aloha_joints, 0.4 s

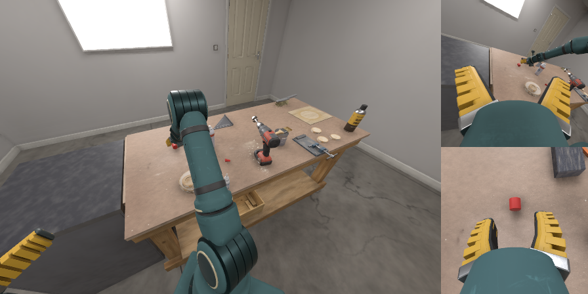R joints 30 32 -20 93 65 4 105, 533 -646 1001, 53 -39 -76, -60 -80 0, 59. L joints -19 8 -4 141 121 49 33, 436 -39 1239, 47 -88 -7, -85 -47 25, 87. Torso joints 148. Camera 40 -79 1554, 26 -72 -65, -94 -34 0
[-0.340, 0.144, -0.063, 2.455, 2.113, 0.853, 0.578, 1.00, 0.530, 0.560, -0.349, 1.618, 1.140, 0.078, 1.836, 0.68, 0.148]

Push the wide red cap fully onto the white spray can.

[-0.338, 0.145, -0.063, 2.455, 2.111, 0.856, 0.578, 1.00, 0.537, 0.686, -0.346, 1.493, 1.174, 0.030, 1.891, 0.66, 0.149]
